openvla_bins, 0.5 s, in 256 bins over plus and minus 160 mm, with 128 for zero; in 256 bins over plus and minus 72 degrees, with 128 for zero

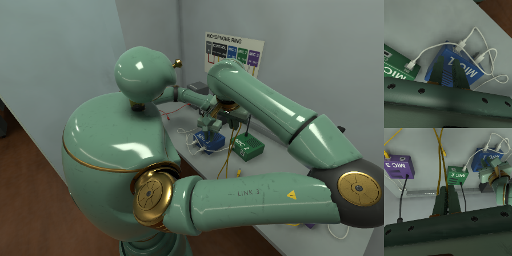R 137 -8 566, 28 51 81, -80 -35 49, 4. L 89 53 902, 5 76 65, -86 -30 41, 18. Base. Camera 1507, -2 -80 -60

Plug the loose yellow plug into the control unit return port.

128 128 128 128 128 128 10 190 192 98 122 134 105 42 128 128 128
